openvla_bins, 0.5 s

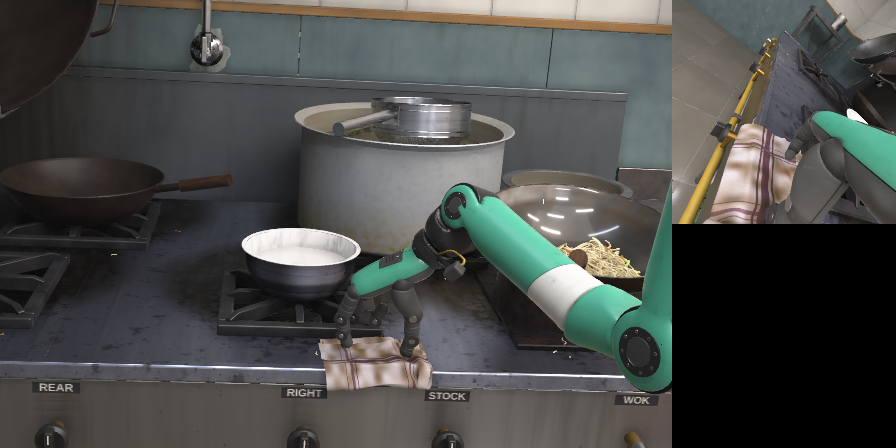R 63 184 1535, -3 90 44, -98 -12 18, 48, tips 21 11 153, 21 105 154, 9 54 93. Camera 1442, 6 -96 -29

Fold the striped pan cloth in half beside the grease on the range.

128 136 131 128 128 128 104 128 128 128 128 128 128 128 128 128
